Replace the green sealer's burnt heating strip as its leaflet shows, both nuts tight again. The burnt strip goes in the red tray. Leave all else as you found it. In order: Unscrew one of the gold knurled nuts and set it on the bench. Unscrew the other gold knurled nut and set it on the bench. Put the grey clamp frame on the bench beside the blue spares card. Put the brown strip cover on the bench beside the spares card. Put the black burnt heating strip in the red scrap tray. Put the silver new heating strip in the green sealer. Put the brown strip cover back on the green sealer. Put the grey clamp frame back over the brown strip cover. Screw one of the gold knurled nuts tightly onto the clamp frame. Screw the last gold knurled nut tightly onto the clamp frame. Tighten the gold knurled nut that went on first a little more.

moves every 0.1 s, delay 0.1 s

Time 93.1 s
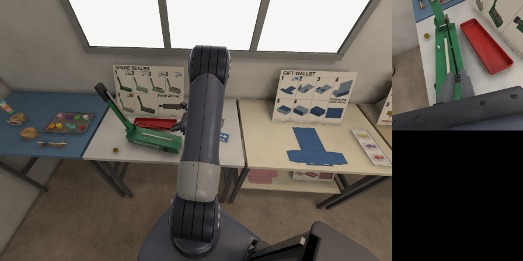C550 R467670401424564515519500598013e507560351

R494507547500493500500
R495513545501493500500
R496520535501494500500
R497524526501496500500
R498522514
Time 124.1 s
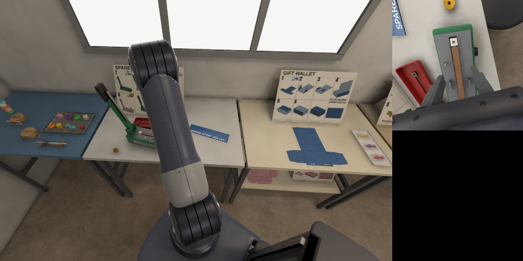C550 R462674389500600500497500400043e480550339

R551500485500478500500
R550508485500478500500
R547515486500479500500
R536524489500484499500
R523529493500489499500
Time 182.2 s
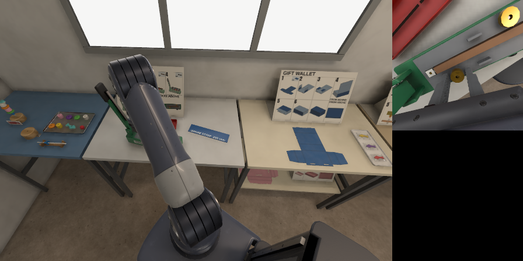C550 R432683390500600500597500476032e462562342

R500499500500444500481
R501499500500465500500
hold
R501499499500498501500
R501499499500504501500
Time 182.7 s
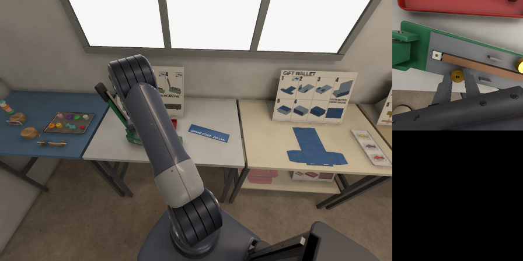C550 R432683391500600500596500529025e462562342

R501499499500525500500
R501499499500547500500
R501499499500558500500
R501499499500558500500
R501499499500559500500
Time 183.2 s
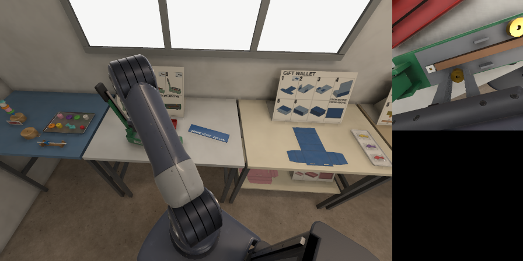C550 R432683390500600500587500452024e462562342

R501499499500559500500
R501499499500559500500
R501499499500559500500
R501499499500559500500
R501499499500560500500
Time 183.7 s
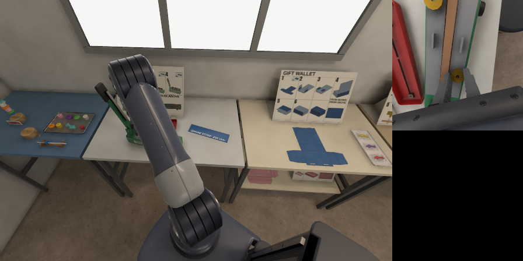C550 R432683390500600500506500400024e462562342

R501499499500559500500
R501499499500560500500
R501499499500560500500
R501499499500558500500
R501499499500560500500
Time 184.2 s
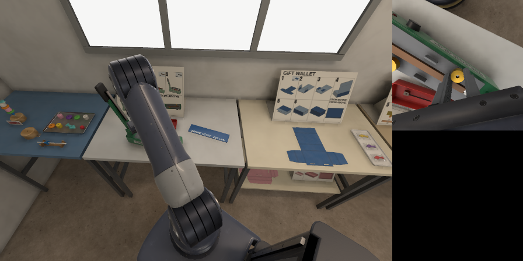C550 R432683390500600500408500460024e462562342

R501499499500559500500
R501499499500561500500
R501499499500561500500
R501499499500560500500
R501499499500559500500
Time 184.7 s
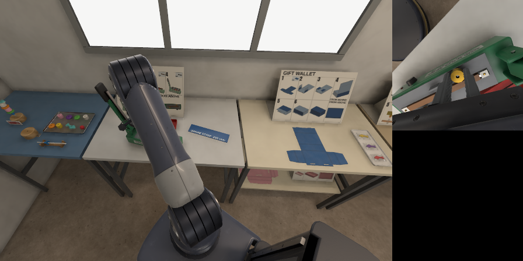C550 R432683390500600500423500564024e462562342

R501499499500559500500
R501498499500559500500
R501498499500559500500
R501498499500560500500
R501498499500559500500
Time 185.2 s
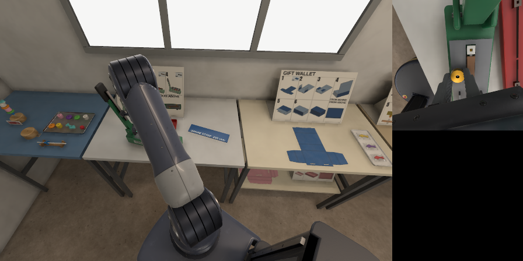C550 R432683390500600500512500599024e462562342

R501498499500556500500
R501498499500535500500
R501498499500512500515
R501498499500502500508
hold
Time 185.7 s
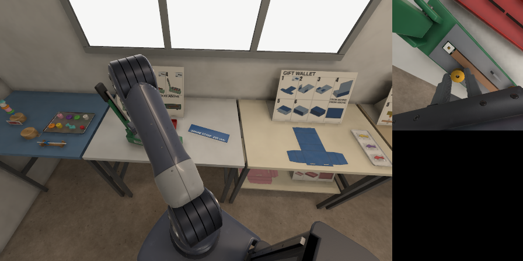C550 R432682390500600500570500571035e462561342

R500500500500499500500
R500500500
hold
hold
R501499499500476500500
R501499499500452500500
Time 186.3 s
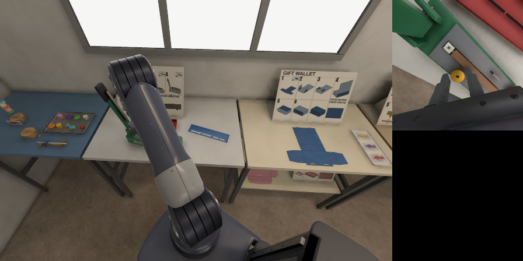C550 R432683390500600500567500575032e462562342

R500499500500444500500
R500499500500443500500
R501500499500443500500
R501499499500442500500
R501499500500443500500
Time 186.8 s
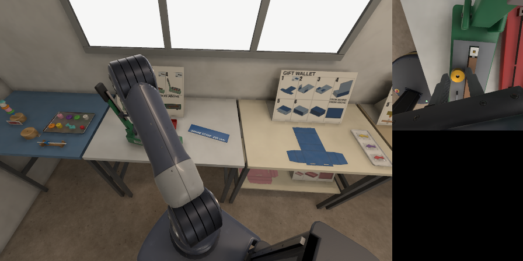C550 R432683390500600500468500595032e462562342

R500499500500443500500
R500500499500443500500
R500499499500443500500
R501499500500443500500
R501499500500443500500
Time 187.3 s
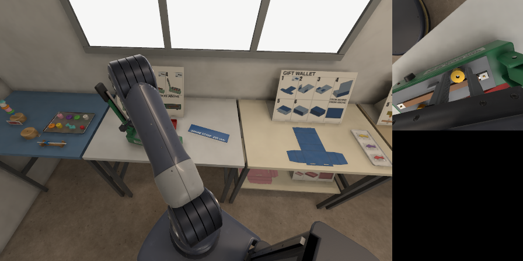C550 R432682390500600500401500517032e462562342

R501500499500443500500
R501500499500447500481
R501499499500467500500
hold
hold
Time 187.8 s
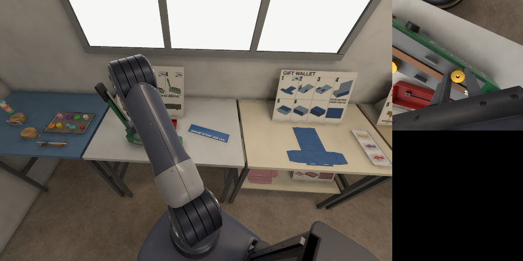C550 R432683390500600500421500439025e462561342

R501499500500504500500
R501499500500524500500
R501499500500546500500
R501499500500558500500
R501499500500558500500
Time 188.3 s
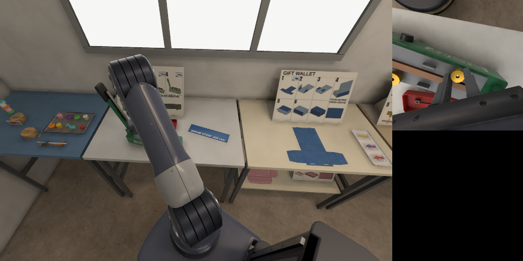C550 R432683390500600500402500481025e462562342

R501499500500558500500
R501499500500559500500
R501499500500559500500
R501499500500559500500
R501499499500558500500
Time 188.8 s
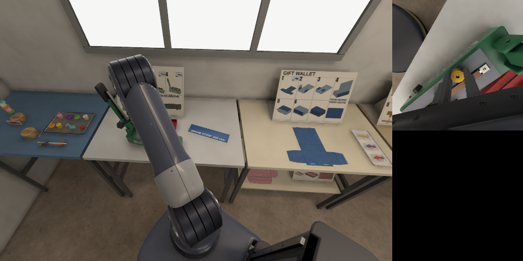C550 R432683391500600500438500578025e462562342

R501499499500555500500
R501499499500534500500
hold
hold
hold
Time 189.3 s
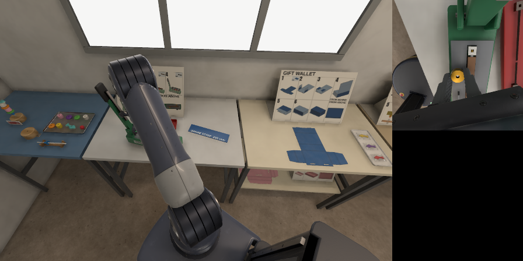C550 R432683390500600500497500600025e462562342

R501499499500522500500
R501499499500544500500
R501499499500552500500
R501499499500549500500
R501499499500531500500
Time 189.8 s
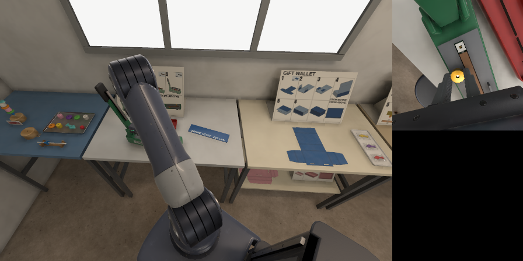C550 R432683390500600500554500584025e462562342

R501499499500512500514
R501499499500502500507
hold
hold
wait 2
R501499500500477500500
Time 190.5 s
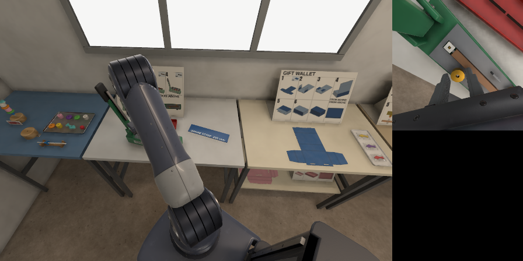C550 R432683390500600500569500573032e462562342

R501499500500453500500
R500499499500445500500
R500499499500445500500
R501499499500445500500
R501499500500444500500
